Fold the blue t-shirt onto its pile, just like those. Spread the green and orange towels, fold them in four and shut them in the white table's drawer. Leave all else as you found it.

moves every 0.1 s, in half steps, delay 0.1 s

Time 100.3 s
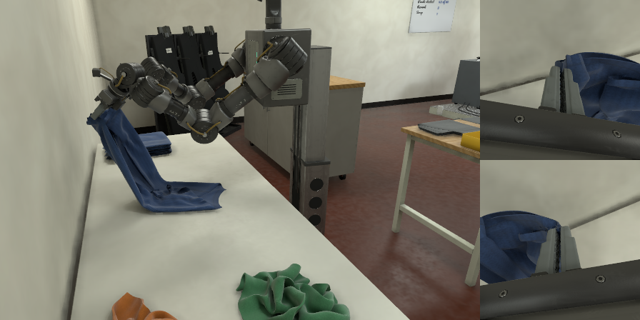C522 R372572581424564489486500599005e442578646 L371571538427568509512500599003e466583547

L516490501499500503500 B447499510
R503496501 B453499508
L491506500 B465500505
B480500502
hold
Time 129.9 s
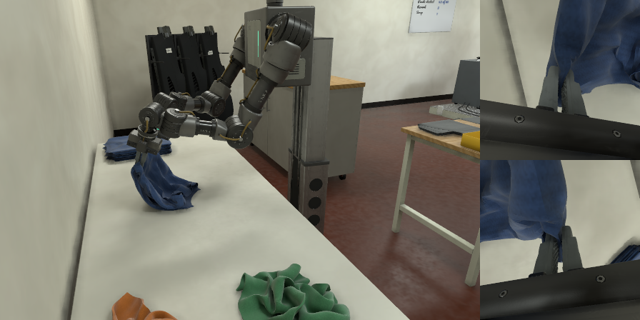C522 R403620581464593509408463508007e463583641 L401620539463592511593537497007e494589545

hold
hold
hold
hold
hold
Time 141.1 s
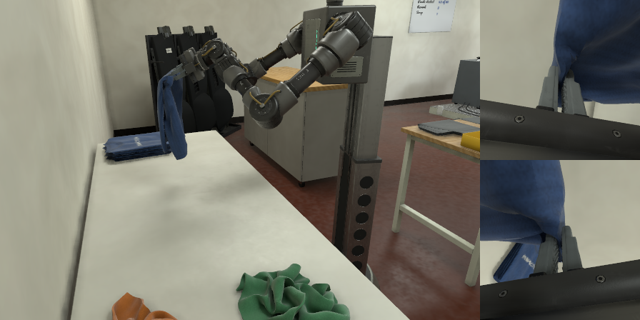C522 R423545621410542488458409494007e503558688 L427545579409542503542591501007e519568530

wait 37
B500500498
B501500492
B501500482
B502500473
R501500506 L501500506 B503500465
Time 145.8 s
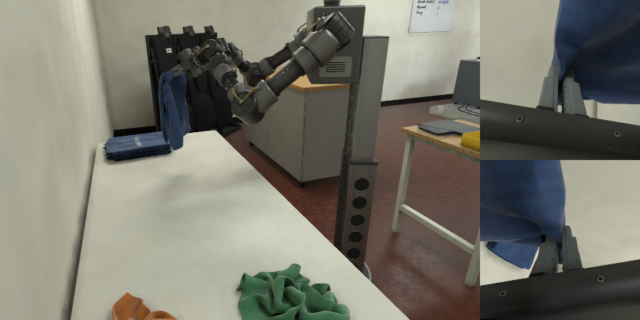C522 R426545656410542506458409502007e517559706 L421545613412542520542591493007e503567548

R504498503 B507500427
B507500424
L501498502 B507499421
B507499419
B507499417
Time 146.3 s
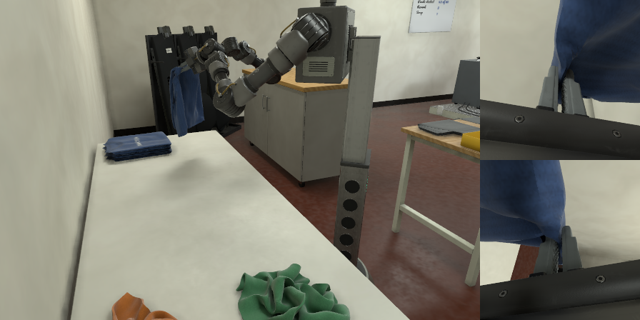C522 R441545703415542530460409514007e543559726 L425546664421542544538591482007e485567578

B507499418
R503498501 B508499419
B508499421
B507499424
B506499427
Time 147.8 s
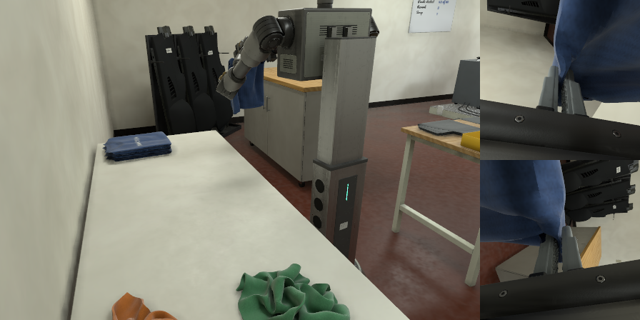C522 R528545788453542578478409536007e621558742 L490545768467542584518591462007e482567664

R496498497 B506500500
B514500501
B522500501
B530500501
B537500501
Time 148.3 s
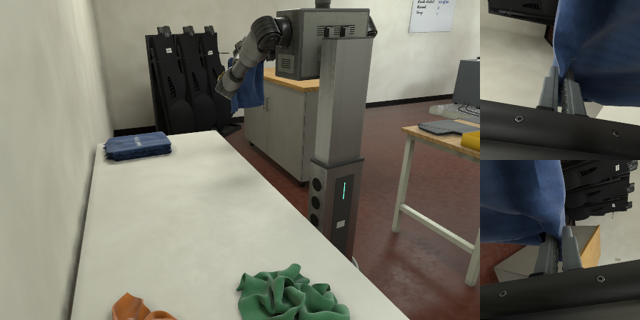C522 R526544792454542578478409536007e618558746 L489545772467542585518591462007e480568669

L498502505 B544500501
B549500500
B554500500
B559500501
B562500501
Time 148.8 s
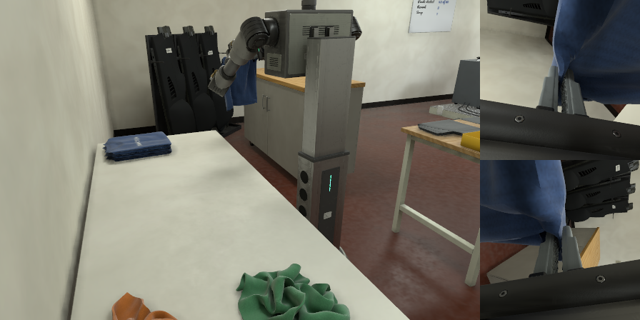C522 R515545814454542578478409536007e607558768 L477545794467542584518591462007e469568691

B565500500
B567500500
B568500501
B568500501
B566500500
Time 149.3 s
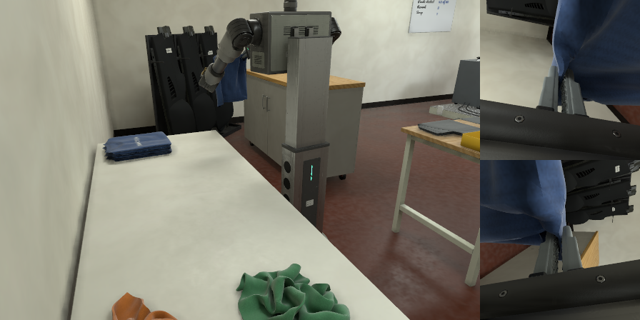C522 R498545846454542578478409536007e591558800 L461545826467542584518591462007e452568722

B564500500
B562500500
B558500500
B553500500
B548500501
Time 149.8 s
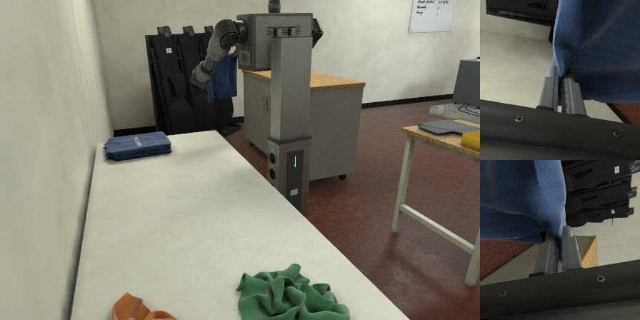C522 R482545877454542578478409536007e575558830 L445546857467542584518590461007e437568753

B541500501
L502496495 B534500500
B527500500
B520500500
B512500500
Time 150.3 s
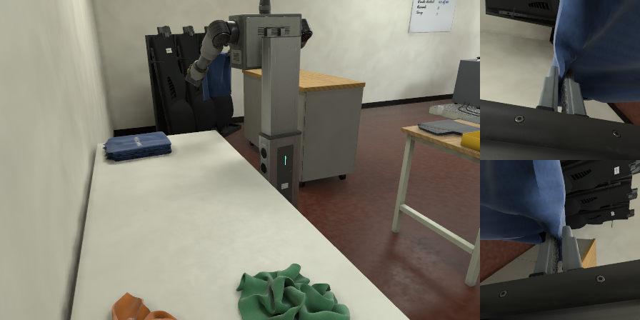C522 R472546896453542578478409536007e565558849 L435546876467543584518590461007e427568771

hold
B501500504
B501500511
B501500520
R494502501 L494502501 B502500528
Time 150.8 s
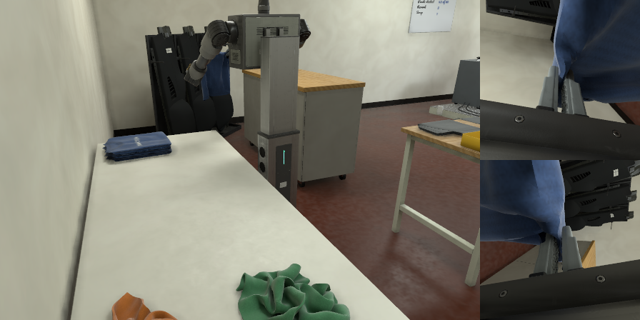C522 R469545898453542577478409536007e562558853 L432545877466542584518591462007e425568773

B503500536
L496500497 B503500543
B504500549
R500496496 B505500555
L499498498 B505500561
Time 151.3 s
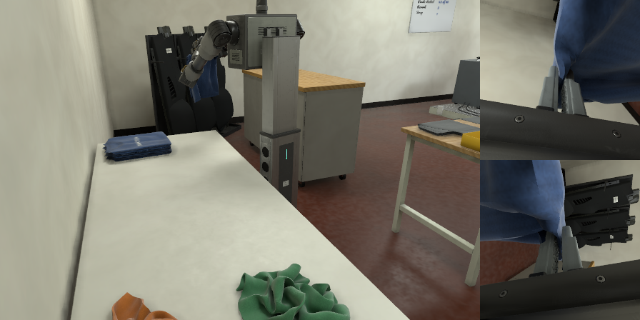C522 R444545888442542570473409532007e543558857 L410545862454542578524591465007e419568758

L497500499 B505500566
B505500571
B506500575
R500498496 L500498496 B506500578
B506500580
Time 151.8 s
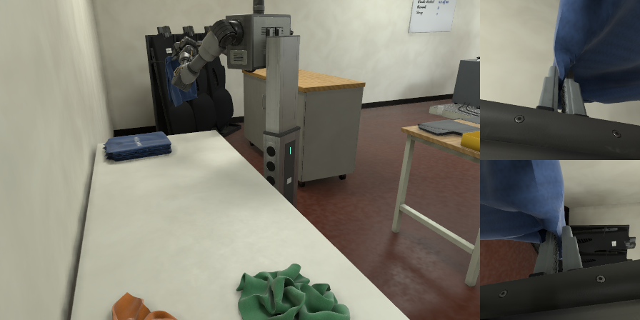C522 R405545862426542552465409524007e509558857 L379545828436542564532591472006e414568730

B507501583
B507501583
B507500582
B507501583
B507500581
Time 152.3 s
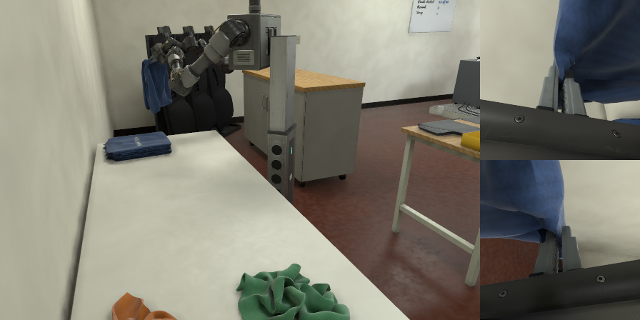C522 R368545819414542527460409513007e469558846 L354545779419542541539591483006e418568696

B506500579
B506500576
B506500573
B506500569
B505500564
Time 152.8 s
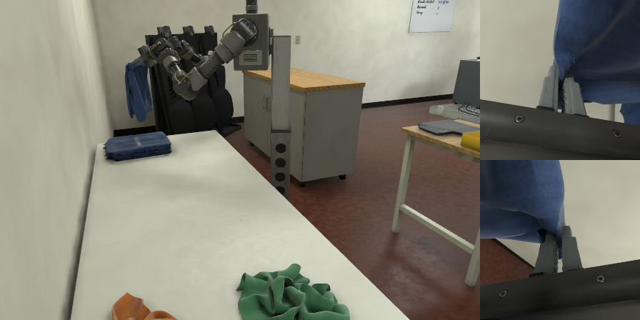C522 R348545769409542501458409500007e436558825 L346545727411542516542591495006e431568667

B504500558
R504498503 B504500551
L504498503 B504500544
B503500538
B503500530
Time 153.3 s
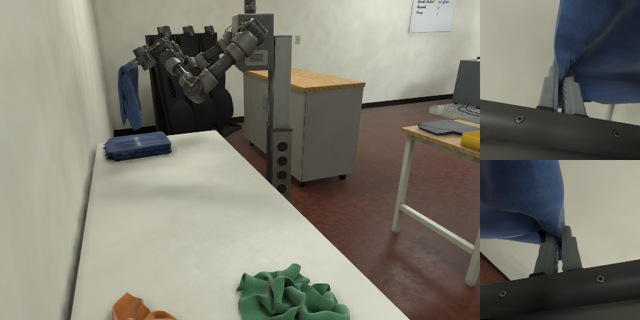C522 R343545731411542482459409492007e417558804 L350545690409542497542591504006e445568648

R500498504 L499498503 B502500523
B501500515
R502500504 L500498504
hold
hold
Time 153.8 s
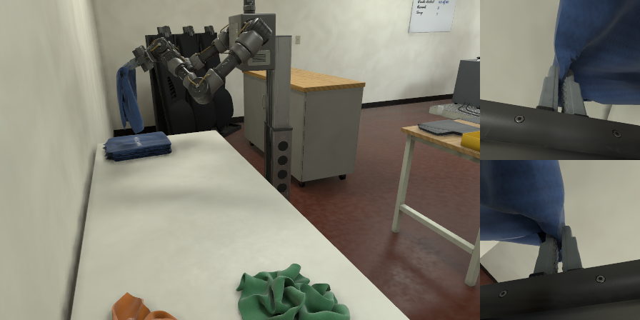C522 R343545718413542476460409488007e412558796 L353545677410542490542591507006e451568643

L501500502
hold
hold
hold
R501498502
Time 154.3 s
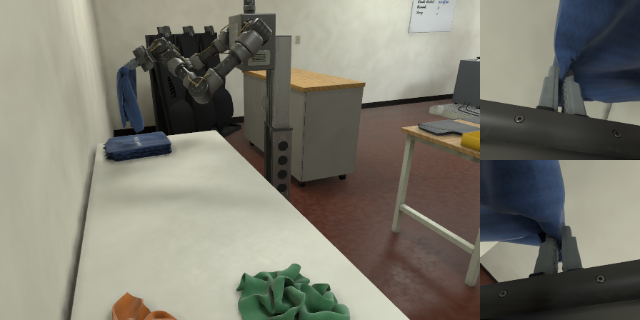C522 R343545719413542476460409489007e412558797 L353545677410542490542591507006e451568642

hold
hold
hold
hold
hold
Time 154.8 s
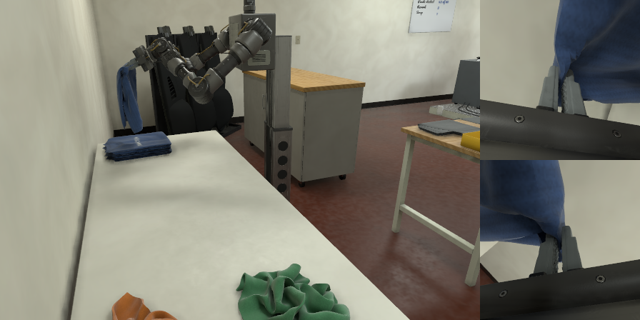C522 R343545719413542476460409489007e412558797 L353545678410542490542591507006e451568643

hold
hold
hold
hold
hold
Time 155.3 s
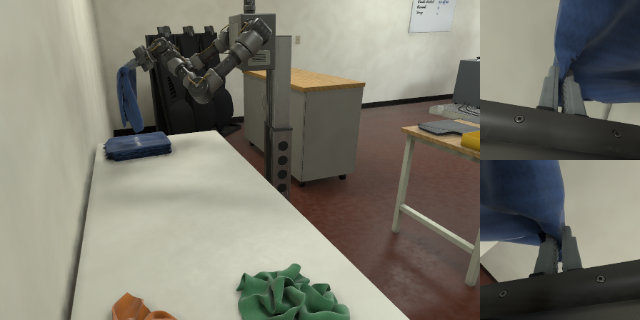C522 R343545719413542476460409489007e412558797 L353545678410542490542591507006e451568643

hold
hold
hold
hold
hold
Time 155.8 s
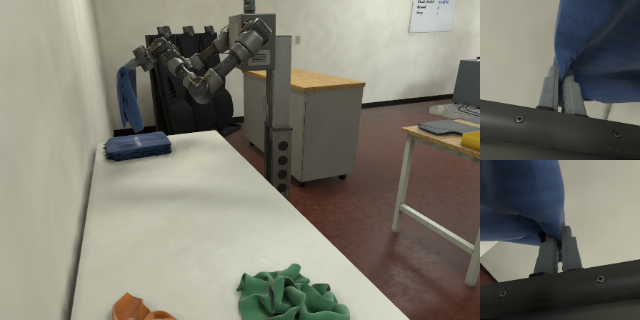C522 R343545719413542476460409489007e412558797 L353545678410542490542591507006e451568643

hold
R481502498500498500500 L483502497500498500500
R461506495500496500500 L466504495500496500500
R449508497500496500500 L455506496500496500500
R448508495500494500500 L454508499500496500500
R450506494 L455506500500494500500
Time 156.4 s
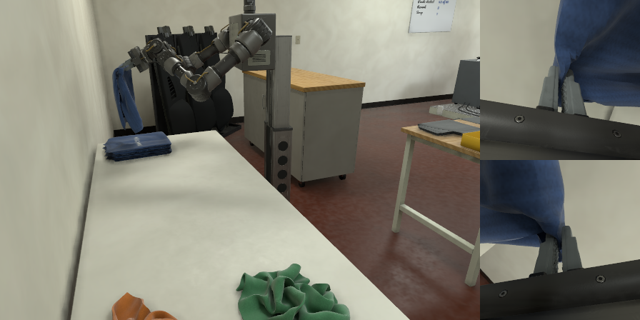C522 R335547718413542474460409488007e410556797 L346547677410543488542590508006e448565644

R454504494500494500500 L459504499
R455504496 L460504496501496502500
R453504495501494502500 L460508496500496500500
R451502496501494502500 L459506499500494500500
R451504496 L459508499500494500500
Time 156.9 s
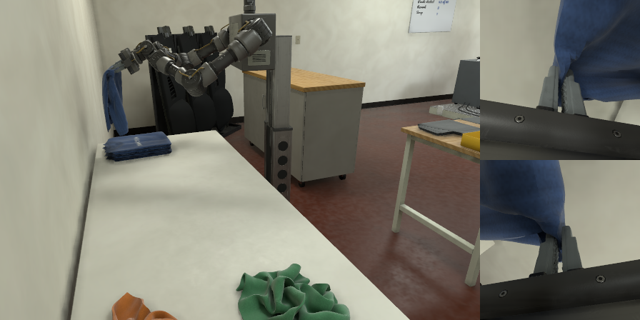C522 R323548717414542470460409486007e407551795 L335548676411542484541590510006e443559647

R459506494500496500500 L465510498
R467510492500494500500 L474510493500496500500
R470512490 L477512489
R471512488500496500500 L477512489501496502500
R469514489500496500500 L476514492501496502500
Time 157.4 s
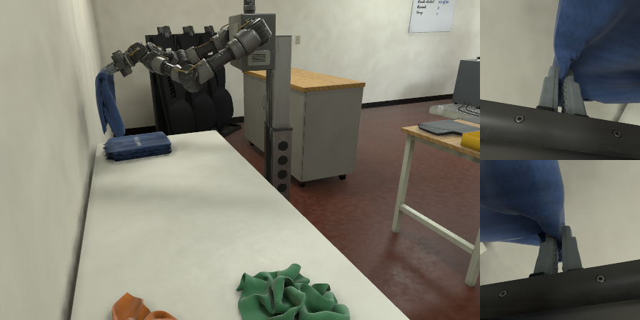C522 R311551714416542467461409484007e405546791 L325552674412543481541590512006e439555651

R470514490498496501500 L474512493500496500500
R470516490500496500500 L474514493500496500500
R470514490501496502500 L476512492500496500500
R470510490501496502500 L476512492500496500500
R473514491500496500500 L476512492
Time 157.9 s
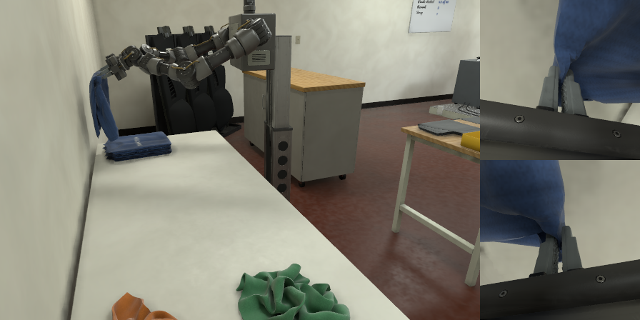C522 R303555712417542463462409483007e404541786 L318555672412543477541590513006e436551654

R481518494 L484520495498498501500
R492524497 L492526497
R497528499 L497528499
R499528498 L499528498
R498528496 L500528500
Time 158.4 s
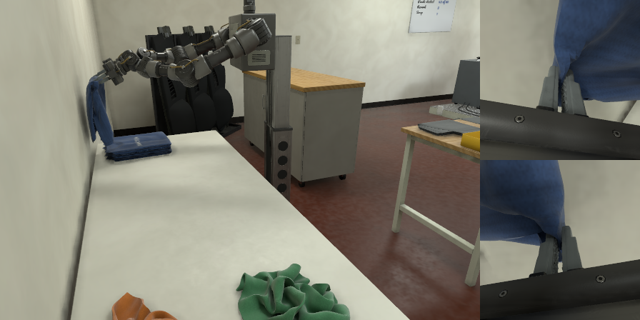C522 R299561710418542462462409483007e404539781 L315562671413542476540591513006e435550657

R496528497 L499528498
R495528498 L496528497
R498528501 L499528498
R512524505 L512524505
R526522511 L525522510
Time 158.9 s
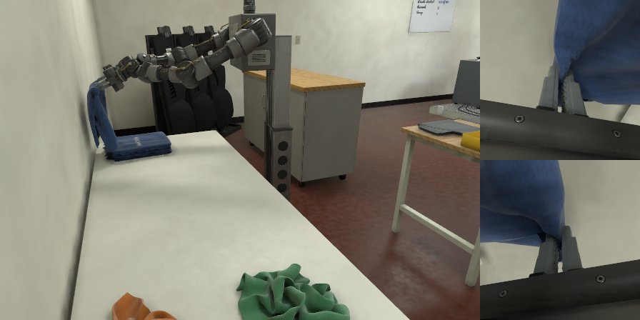C522 R298569710418542462462409483007e405541778 L314569671413542476540591513006e435551659

R534520514 L535522511
R534518514 L535520511
R533518512 L533520512
R531522511 L532520510
R533524512 L535524511502500499500
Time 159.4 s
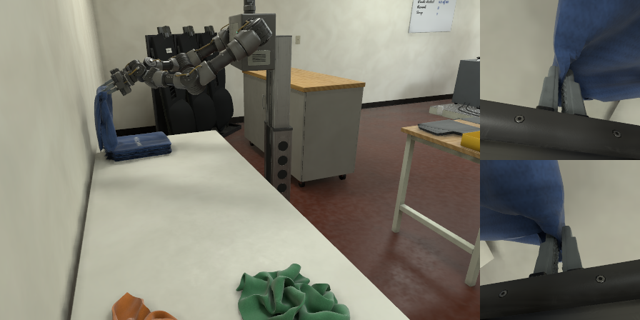C522 R306574713418542462462409483007e408550787 L323575674413542476540591513006e440559656

R535526511 L534524514
R525518510 L522516509
L509506504
hold
hold
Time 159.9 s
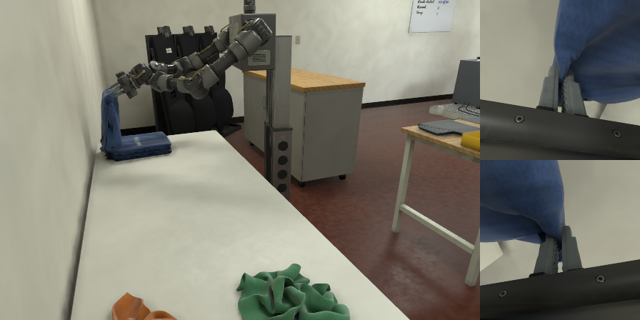C522 R312578716418542462462409483007e411556793 L328579676413543476540590514006e444563654

hold
hold
L503496501
R502498499 L502496499
hold
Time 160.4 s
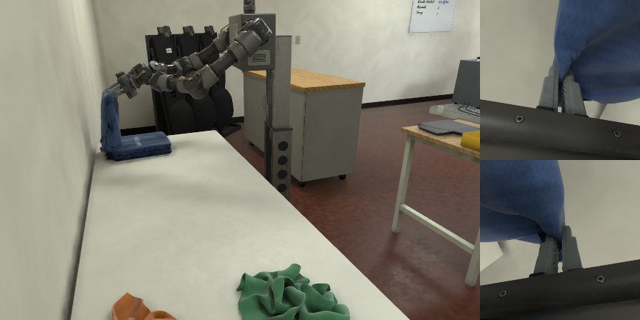C522 R312578715418542462462409483007e411556793 L328579676413543476540590514006e444563654

hold
hold
hold
hold
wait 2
R517512507 L515512508
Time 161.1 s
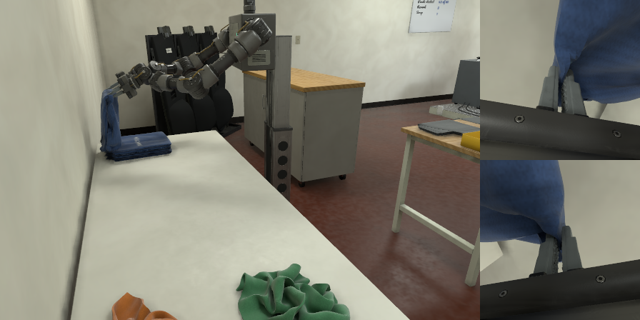C522 R312578715418542462462409483007e411556792 L328579676413543476540590514006e444563653

R531524513502500499500 L532524515
R540532518 L540528518499500498500
R538528517 L540526518
R539532516 L539528516
R538530512499500498500 L539530514502498499500
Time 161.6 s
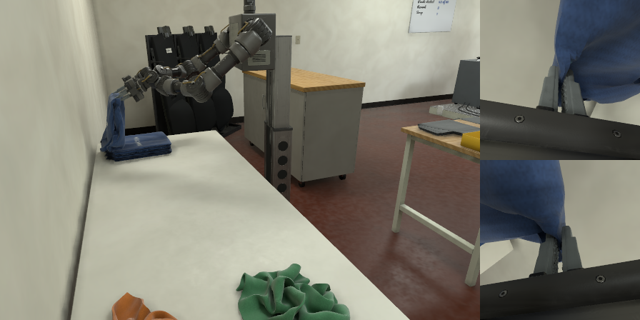C522 R320585719418543463461410482007e414562798 L337585680413543476541590513006e448567652

R536532513 L536532513
R537532515 L537534515500500500500
R537532515 L537534515
R535532511 L534534514
R535530511 L533532512
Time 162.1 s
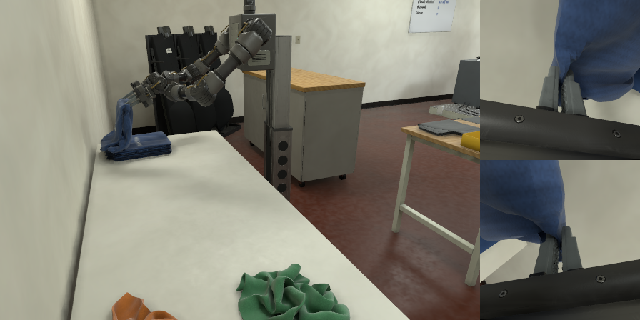C522 R330593722418544462460410482007e420568806 L346594684413544476541590514006e452572650

R536530513 L535532511
R538534512 L538532512e518518504
R536534513 L537530515
R536534513 L535532516
R535536516 L534534514
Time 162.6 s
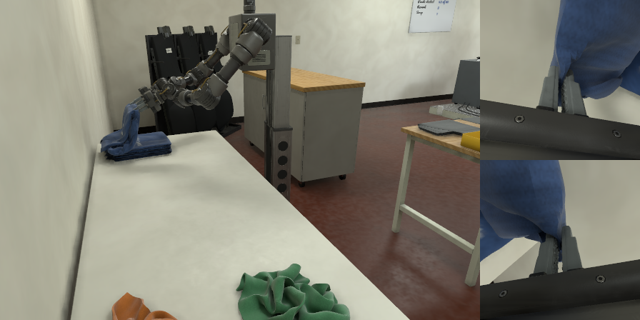C522 R339602726418544463460410482007e426573811 L355602687413544476541590514006e457576650

R534534514 L533534512
R533534512 L533536512
R531534513501500502500 L533536512
R532534515 L532534510
R534532514 L535534511
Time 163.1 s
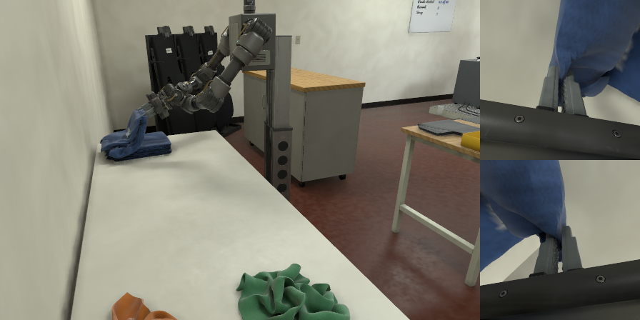C522 R348611730418543463461410482007e432578816 L364611690413543476541590514006e461580652

R533530512 L535534511
R531532511501500502500 L533532512499500503500
R531534513 L533534512
R533536512499500503500 L533534512
R531536513 L533534512
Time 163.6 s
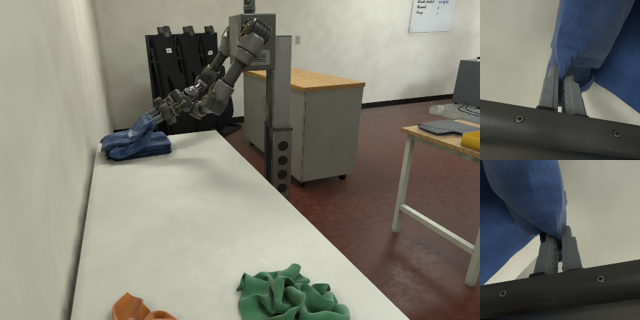C522 R356620733418543463461409482007e438581819 L373620694413542476540591514006e466584655

R528530511 L531530511
R525526510 L525526510
R524524508 L522524509499500503500
R524526508 L522522509
R522524509499500503500 L522522509
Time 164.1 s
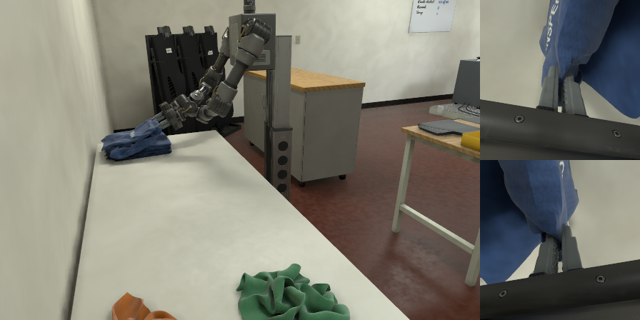C522 R363628736417542462462409482007e444585821 L380628696412541476539591513006e471588658

R524524508e512506505 L522522507
R524524508 L522524509
R522520507 L523524511e511506512
R513514504 L514516506e505502509
Le500500504
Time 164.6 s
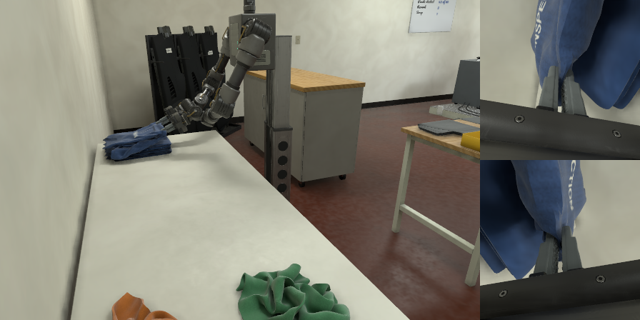C522 R369634738417541462463409483007e448587822 L386634699412541476539591513006e474590661

hold
R502500499
hold
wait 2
L502500499
R500502500
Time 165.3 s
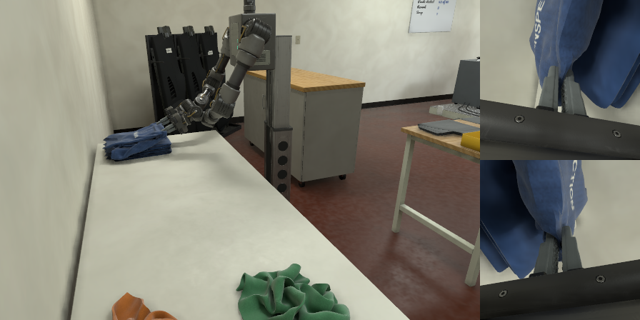C522 R370634738417541462463409483007e448587821 L386634699412541476539591513006e474590662

hold
hold
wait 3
R506504504 L505506504
R510510506500498500500 L509510509501498502500
R511512508 L512514510
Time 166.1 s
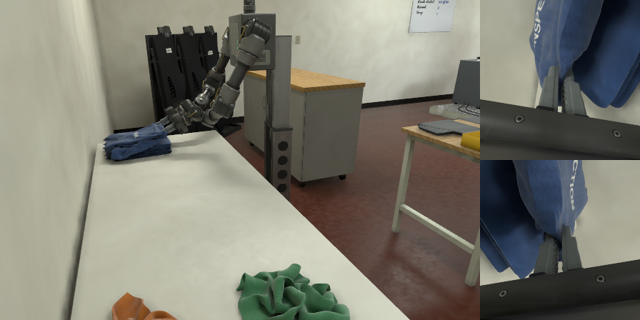C522 R370635738417541462463409483007e449587822 L386635699412541476539591513006e475590662

R509512509 L513514507
R511514508 L512514505
R510514506 L512512505
R510514506 L512512505
R510516506 L513514507
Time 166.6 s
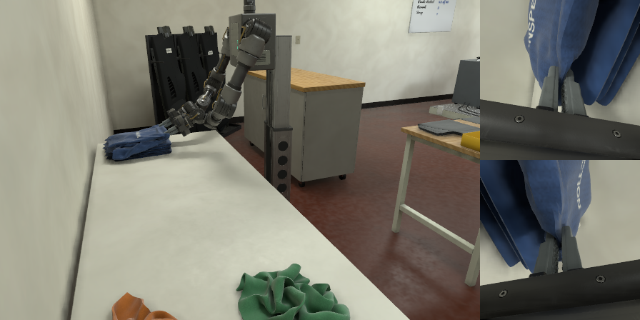C522 R372638740417541461463409483007e451588823 L389638701412541475538591514006e477592665

R511518508 L513516507
R510514506 L512514505
R508508503 L506508504
L503504501
R502502499
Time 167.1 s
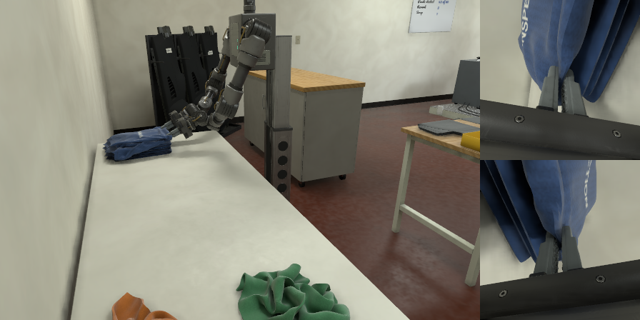C522 R375642741417541461463409483007e453589823 L392642702412541475538591514006e479593667

hold
hold
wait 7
L500500500500500500505
hold
R501500502500500500506 L500498500500500500505
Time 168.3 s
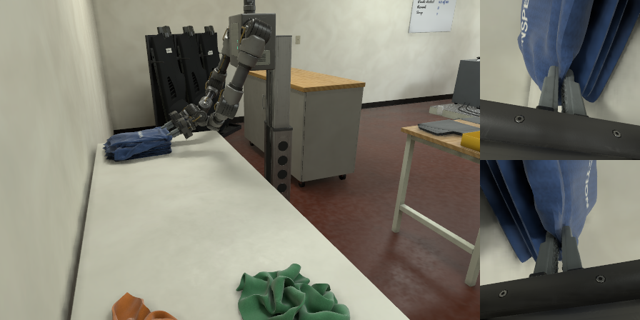C522 R375642741417541461463409483007e453589823 L392642702412541475539591514008e479593667

hold
R501498502
hold
R500498500500500500506 L500500500500500500506
hold
